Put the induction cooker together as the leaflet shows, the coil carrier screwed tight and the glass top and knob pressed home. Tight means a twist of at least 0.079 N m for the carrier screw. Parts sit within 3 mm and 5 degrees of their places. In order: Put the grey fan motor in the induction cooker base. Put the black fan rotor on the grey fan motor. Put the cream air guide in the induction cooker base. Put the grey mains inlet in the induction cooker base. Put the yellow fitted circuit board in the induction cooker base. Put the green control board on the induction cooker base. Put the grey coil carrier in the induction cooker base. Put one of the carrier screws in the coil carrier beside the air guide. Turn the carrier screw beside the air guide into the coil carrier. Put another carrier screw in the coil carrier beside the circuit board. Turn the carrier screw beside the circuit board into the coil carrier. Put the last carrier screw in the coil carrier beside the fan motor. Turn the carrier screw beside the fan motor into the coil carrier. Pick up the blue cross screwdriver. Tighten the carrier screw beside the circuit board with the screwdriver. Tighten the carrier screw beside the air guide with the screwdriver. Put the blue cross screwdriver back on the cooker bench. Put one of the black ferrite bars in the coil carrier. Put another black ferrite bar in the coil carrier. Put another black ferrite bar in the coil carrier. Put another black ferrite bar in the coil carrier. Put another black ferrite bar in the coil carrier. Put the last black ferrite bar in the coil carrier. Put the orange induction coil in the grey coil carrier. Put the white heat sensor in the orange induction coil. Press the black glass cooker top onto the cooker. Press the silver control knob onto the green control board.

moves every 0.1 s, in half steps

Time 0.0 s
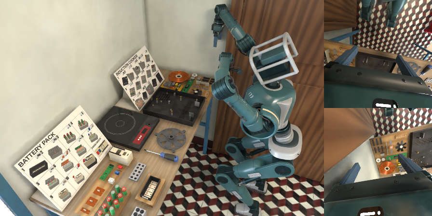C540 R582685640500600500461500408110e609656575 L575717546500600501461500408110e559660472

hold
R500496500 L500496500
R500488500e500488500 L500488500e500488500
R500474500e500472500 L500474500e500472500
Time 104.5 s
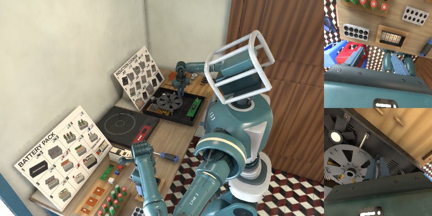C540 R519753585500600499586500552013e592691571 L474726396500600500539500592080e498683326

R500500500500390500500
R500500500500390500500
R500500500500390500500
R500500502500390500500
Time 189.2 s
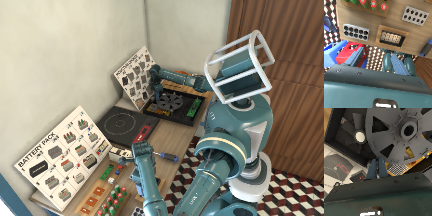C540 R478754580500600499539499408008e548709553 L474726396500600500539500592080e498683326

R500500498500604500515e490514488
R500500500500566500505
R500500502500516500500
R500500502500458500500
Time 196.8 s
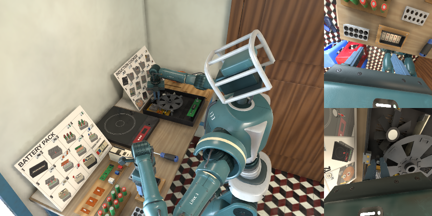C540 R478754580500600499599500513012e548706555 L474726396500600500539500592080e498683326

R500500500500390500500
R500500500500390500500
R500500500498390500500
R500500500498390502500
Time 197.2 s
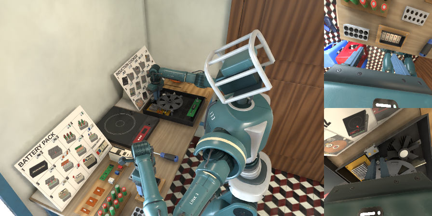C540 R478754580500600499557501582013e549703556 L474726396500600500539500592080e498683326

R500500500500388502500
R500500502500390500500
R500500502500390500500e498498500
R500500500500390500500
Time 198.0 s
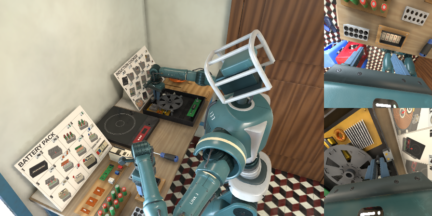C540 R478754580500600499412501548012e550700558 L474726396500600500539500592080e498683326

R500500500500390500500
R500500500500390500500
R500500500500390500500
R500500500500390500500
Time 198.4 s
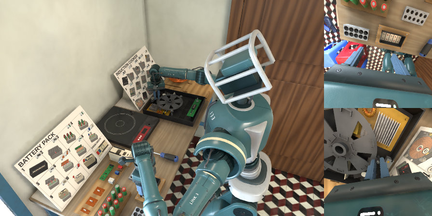C540 R478754580500600499406500467012e550699559 L474726396500600500539500592080e498683326

R500500500500390502500
R500500500500390502500
R500500500500396500487
R500500500500436498500
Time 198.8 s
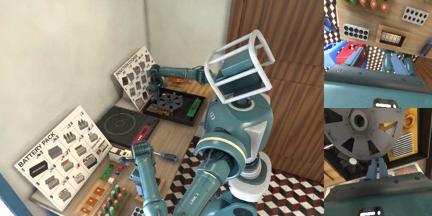C540 R478754580500600499455499411008e550697559 L474726396500600500539500592080e498683326

R500500500500478500500
R500500500500496500500
hold
hold
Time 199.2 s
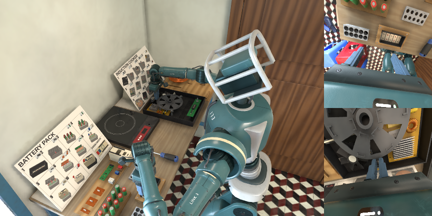C540 R478754580500600499459499409008e550697559 L474726396500600500539500592080e498683326

R500500500500548500500e500510498
R500500500500594500500
R500500500500608500500
R500500500500610500500
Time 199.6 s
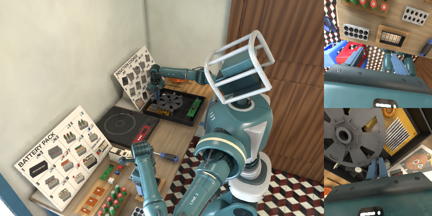C540 R478754580500600499412500453008e550699559 L474726396500600500539500592080e498683326

R500500500500610500500
R500500500500610500500
R500500500500610498500
R500500500500610498500
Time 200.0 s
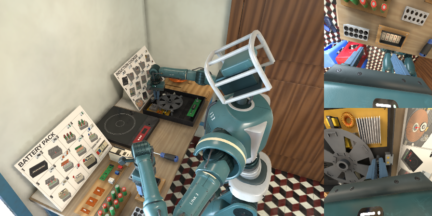C540 R478754580500600499406501533008e550699558 L474726396500600500539500592080e498683326

R500500500500612500500
R500500500500612500500e499512494
R500500500500610500500
R500500500500612500500
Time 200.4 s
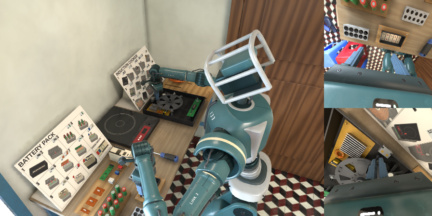C540 R478754580500600499462501592008e550701557 L474726396500600500539500592080e498683326

R500500500500612500500
R500500500500610500500
R500500500500610500500
R500500500500612500500
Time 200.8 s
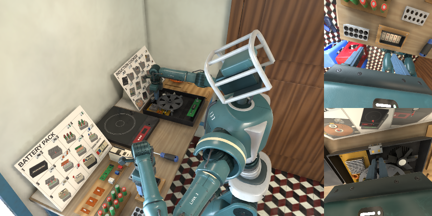C540 R478754580500600499543501590008e549703557 L474726396500600500539500592080e498683326

R500498500500612500500
R500498500500610500500e495512493
R500498500500610500500
R500500500500612500500
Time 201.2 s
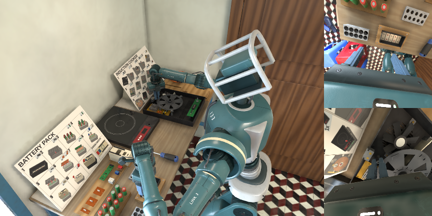C540 R478754580500600499596500528008e549705556 L474726396500600500539500592080e498683326

R500498500500610500500
R500498500500610500500
R500498500500610500500
R500498500500610500500
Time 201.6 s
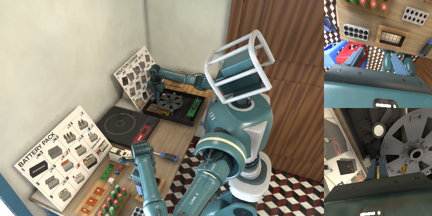C540 R478754580500600499586500448008e548707554 L474726396500600500539500592080e498683326

R500498498500612500500
R500498498500612500500e492514489
R500498498500610500500
R500498500500602500514
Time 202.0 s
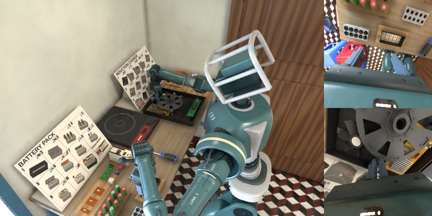C540 R478754580500600499519499402008e547709552 L474726396500600500539500592080e498683326

R500498500498564500505
R500500500500516500500
R500502500500458500500
R500502500500412500500
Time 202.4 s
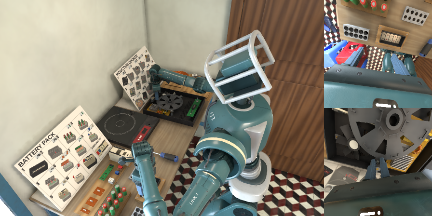C540 R478754580500600499524499403013e547710552 L474726396500600500539500592080e498683326

R500500502500392500500
R500500500500390500500
R500500500500390500500
R500500500500390500500
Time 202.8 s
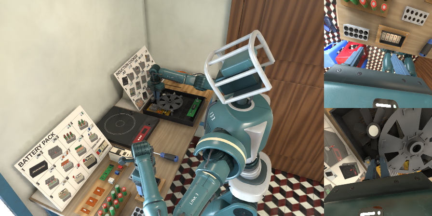C540 R478754580500600499588499452013e548707554 L474726396500600500539500592080e498683326

R500500500500390500500e503494504
R500500500500388502500
R500500500498388502500
R500500500500390500500
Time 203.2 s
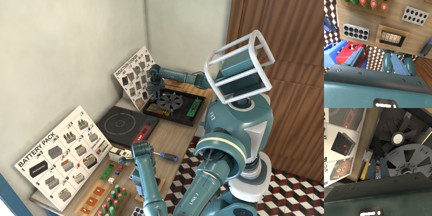C540 R478754580500600499594501534013e549705556 L474726396500600500539500592080e498683326

R500500500500390500500
R500500500500390500500
R500500500500390500500
R500500500500390500500
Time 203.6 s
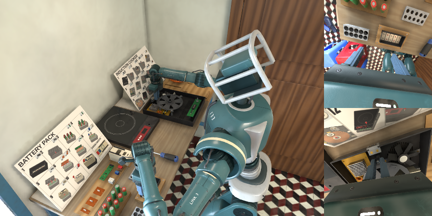C540 R478754580500600499538501592013e549703557 L474726396500600500539500592080e498683326

R500500500500390500500
R500500500500390502500e503500504
R500500500498390500500
R500500500500390500500
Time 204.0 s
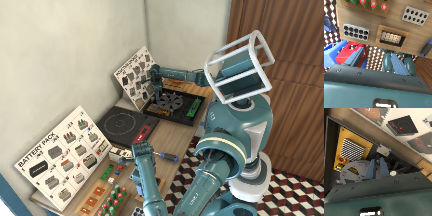C540 R478754580500600499457501590013e550702557 L474726396500600500539500592080e498683326

R498500500500388502500
R500500500500390500500
R502500502500390500500
R500500500500390500500
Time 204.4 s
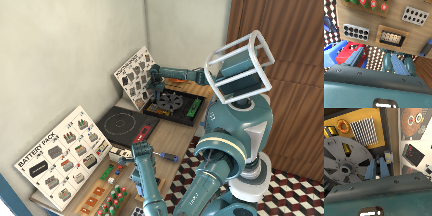C540 R478754580500600499404500529013e550700558 L474726396500600500539500592080e498683326

R500500500500390500500
R500500500500390500500
R500500502500390500500
R500500500498390500500
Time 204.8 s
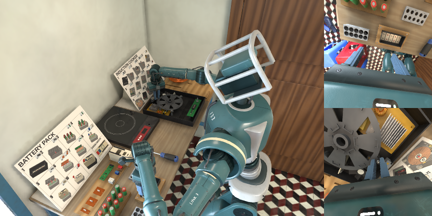C540 R478754580500600499414500448013e550698559 L474726396500600500539500592080e498683326

R500500500500390500500
R500500500500396500487
R500498500500434500500
hold
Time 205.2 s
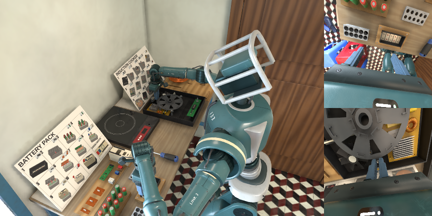C540 R478754580500600499459499409008e550697559 L474726396500600500539500592080e498683326

R500500500
hold
R500500500500500500500
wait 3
R500500500500544500500e500506498
R500500500500590500500
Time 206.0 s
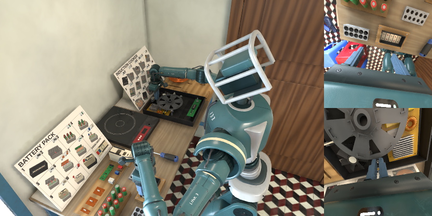C540 R478754580500600499447499415007e550697559 L474726396500600500539500592080e498683326

R500500500500604500500
R500500500500604498500
R500498500500606498500
R500498500500606500500
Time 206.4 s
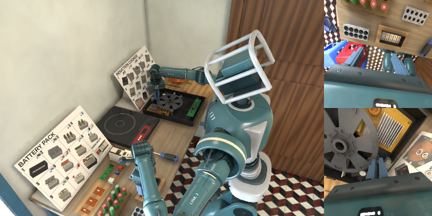C540 R478754580500600499402500478008e550698559 L474726396500600500539500592080e498683326

R500498500500606500500e499512496
R500498500500606500500
R500498500500608500500
R500498500500606500500
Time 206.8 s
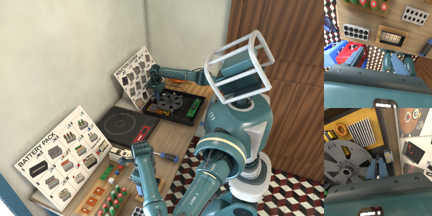C540 R478754580500600499417501555008e550700558 L474726396500600500539500592080e498683326

R500498500500606500500
R500498500500606500500
R500498500500606500500
R500498500500606500500
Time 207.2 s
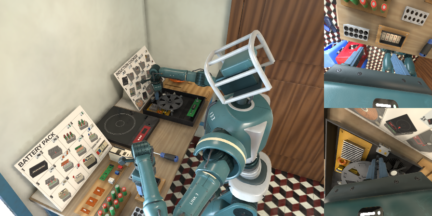C540 R478754580500600499481501598008e550702558 L474726396500600500539500592080e498683326

R500498500500606500500
R500498498500606500500e495512493
R500498498500606500500
R500498498498606500500
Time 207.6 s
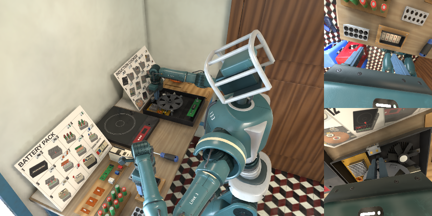C540 R478754580500600499557501582008e549704556 L474726396500600500539500592080e498683326

R500498500500606500500
R500498500500606498500
R500498498500606500500
R500498498500606500500
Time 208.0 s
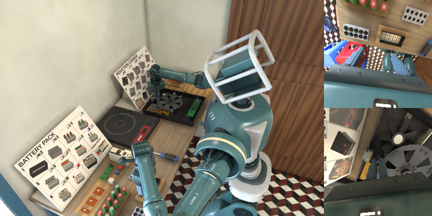C540 R478754580500600499599500516007e549705556 L474726396500600500539500592080e498683326

R500498500500608500500
R500498500500608500500
R500500500500606500500e494514489
R500500500500598500500
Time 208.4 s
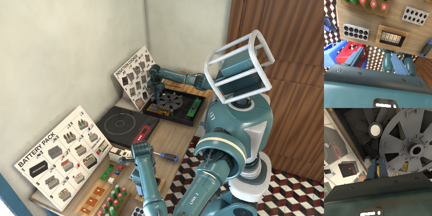C540 R478754580500600499580499440008e548707554 L474726396500600500539500592080e498683326

R500500500500562500500
R500500500500524498500
hold
hold
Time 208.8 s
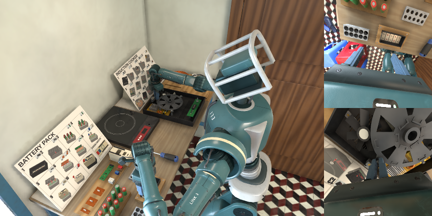C540 R478754580501600499560499420007e547708553 L474726396500600500539500592080e498683326

R500500500500500500515
R500500500500500500508
hold
hold
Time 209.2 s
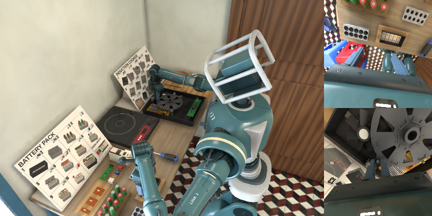C540 R478754580501600499560499420015e547708553 L474726396500600500539500592080e498683326

hold
hold
R501486496500494502500
R502472489498486502533
R507470474496468503500
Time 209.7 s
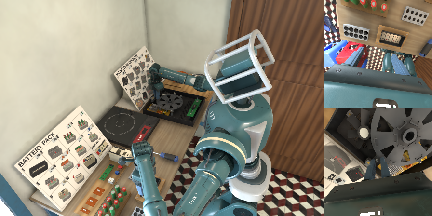C540 R478751579500600499564499423018e548708554 L474726396500600500539500592080e498683326

R508474458496448503500
R512486447494434503500
R514496443492428503500
R513500441492428503500
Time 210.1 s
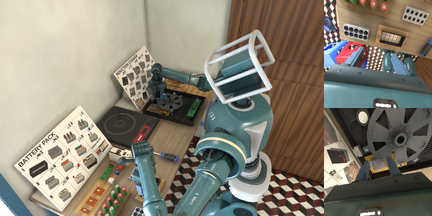C540 R481747568498600494592499460048e553710556 L474726396500600500539500592080e498683326

R515502440492428503500e521500512
R515502440492428501500e517486517
R516500442492428499500e511482514
R516498442491428498500e504478511
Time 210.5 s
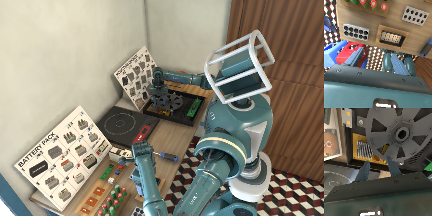C540 R484748555502599489599500515048e557708559 L474726396500600500539500592080e498683326

R518498442491428498500e498482509
R518498442491428496500e493480505
R518500442491428496500e489476504
R516500444493428495500e484476501
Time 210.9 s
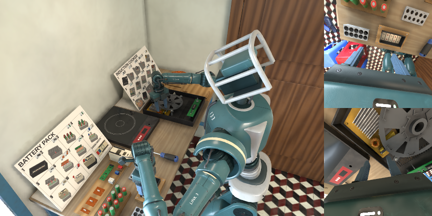C540 R488747542511598487576500565048e556704560 L474726396500600500539500592080e498683326

R516500446495428495500e480474500
R516498444495428493500e475466498
R516498444497428492500e473468495
R516498446497428492500e470470491
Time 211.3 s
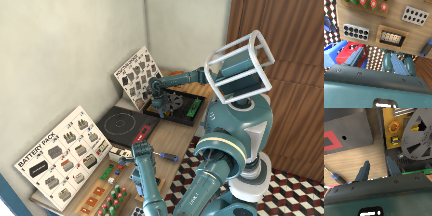C540 R492747530522597493531500595048e551697560 L474726396500600500539500592080e498683326

R517498448497428492500e467470488
R515498448499428492500e465468484
R514500446501426492500e462466481
R512500447503428493500e459462477
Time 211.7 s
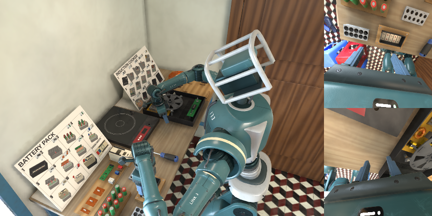C540 R496747519528596507475501597048e543690556 L474726396500600500539500592080e498683326

R513498449503428493500e458462473
R513498449503428493500e462472472
R511498449505428493500e462472468
R511498449505428495500e461468465
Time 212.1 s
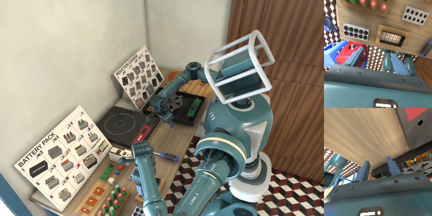C540 R499747508524594525428500569048e534683550 L474726396500600500539500592080e498683326

R509498448506428497500
R509500448508428497500
R506500446508428497500
R506498446508428499500
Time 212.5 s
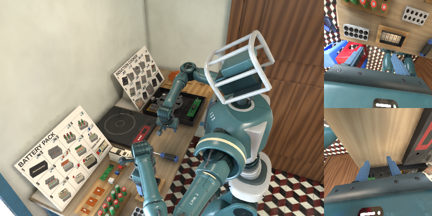C540 R500747496508592539402500520048e527679541 L474726396500600500539500592080e498683326

R506498446506428501500
R506500444506428501500
R506500442508428501500
R505498440509430502500
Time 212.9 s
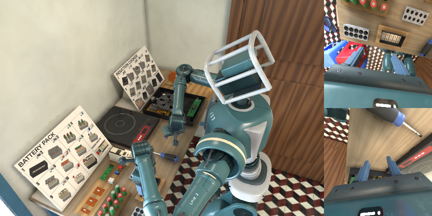C540 R502747484484589543406500466048e521677532 L474726396500600500539500592080e498683326

R505498440507428505500
R505498440505428505500
R505500438505430505500
R505506440503434506500
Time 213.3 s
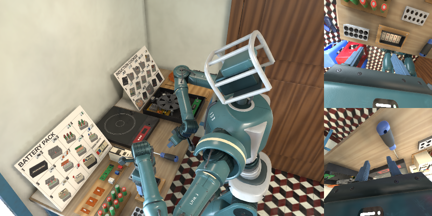C540 R503746470460586532438500422048e517673523 L474726396500600500539500592080e498683326

R507514448503442506500
R506520466503462504500
R503522481500480500500
R501514494498492500500
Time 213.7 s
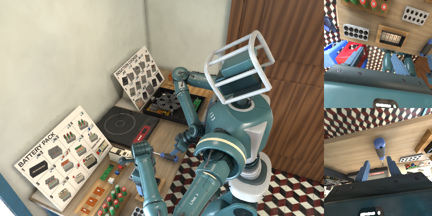C540 R504750462450584519465500406048e515674519 L474726396500600500539500592080e498683326

hold
hold
hold
hold
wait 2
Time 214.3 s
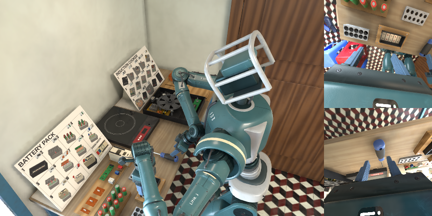C540 R504751462449584518466499406048e515674519 L474726396500600500539500592080e498683326

R493502495502504500500
R488502490502508500500
R488502488502508500500
R490502492500506500500
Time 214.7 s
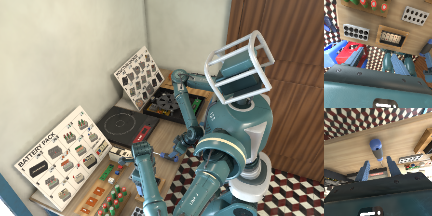C540 R502751460451584522461501408048e514675517 L474726396500600500539500592080e498683326

R495500495500504500500
hold
R500500500
hold
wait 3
